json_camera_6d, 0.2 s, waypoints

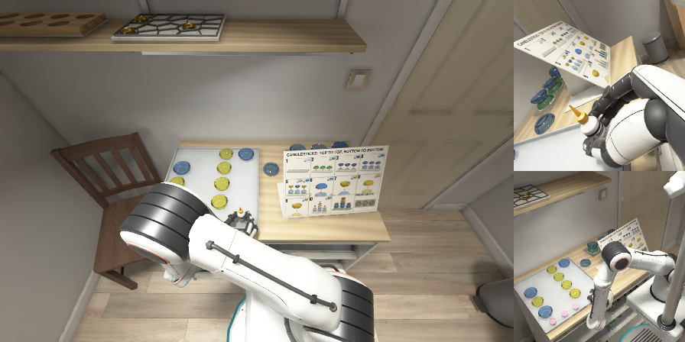R -61 187 841, 17 -47 87, 98 14 -11, 28, tips 22 39 177, 34 87 179, 9 89 178, -14 59 84, -30 57 75. Base. Head 0 50. Camera 828, 0 -64 -77
{"arm": {"position": [-0.061, 0.187, 0.841], "rotation": [0.069, -0.872, -0.484, 0.984, 0.140, -0.113], "gripper": 0.028, "thumb": [0.022, 0.039, 0.177], "index": [0.034, 0.087, 0.179], "middle": [0.009, 0.089, 0.178], "ring": [-0.014, 0.059, 0.084], "little": [-0.030, 0.057, 0.075]}, "base": [0.000, 0.000, 0.000], "head": [-0.001, 0.881]}

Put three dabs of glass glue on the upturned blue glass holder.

{"arm": {"position": [-0.061, 0.190, 0.846], "rotation": [0.070, -0.874, -0.480, 0.984, 0.141, -0.112], "gripper": 0.012, "thumb": [0.023, 0.048, 0.175], "index": [0.033, 0.082, 0.177], "middle": [0.008, 0.087, 0.177], "ring": [-0.014, 0.059, 0.083], "little": [-0.030, 0.057, 0.075]}, "base": [0.000, 0.000, 0.001], "head": [-0.006, 0.881]}
